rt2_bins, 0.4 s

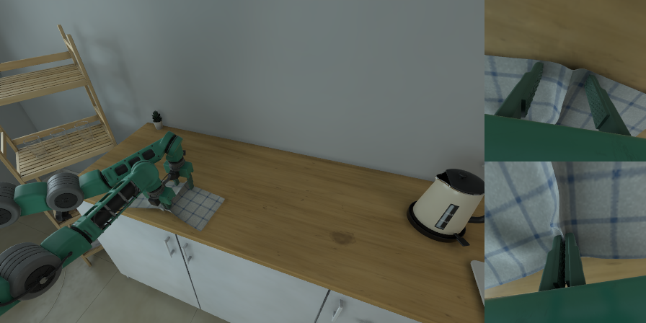R 572 237 864, 16 16 -97, 70 -71 0, 4. L 664 324 873, 6 6 -100, 70 -71 0, 64. Base. Camera 580 -512 1655, 31 71 -63, 91 -42 -3

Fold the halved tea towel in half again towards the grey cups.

0 128 128 128 128 128 128 255 128 128 126 128 128 128 117 128 128 128
